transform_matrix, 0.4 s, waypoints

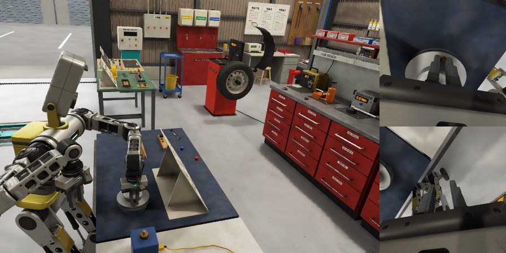R 263 -332 231, 0 0 -100, -35 -94 0, 29. L 416 -122 70, 0 -1 -100, -93 -37 0, 12. Base. Camera 657 -1073 886, -2 91 -41, 100 5 6
right matrix: 0.939 -0.345 0.000 0.263 -0.345 -0.939 -0.001 -0.332 0.000 0.001 -1.000 0.231; gripper: 0.029
left matrix: 0.369 -0.930 0.003 0.416 -0.930 -0.369 -0.005 -0.122 0.006 0.000 -1.000 0.070; gripper: 0.012
base: 0.000 0.000 0.000

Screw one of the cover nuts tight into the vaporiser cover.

right matrix: 0.939 -0.345 0.000 0.263 -0.345 -0.938 -0.001 -0.332 0.000 0.001 -1.000 0.231
left matrix: -0.197 -0.980 0.001 0.414 -0.980 0.197 0.003 -0.122 -0.003 -0.001 -1.000 0.069; gripper: 0.027
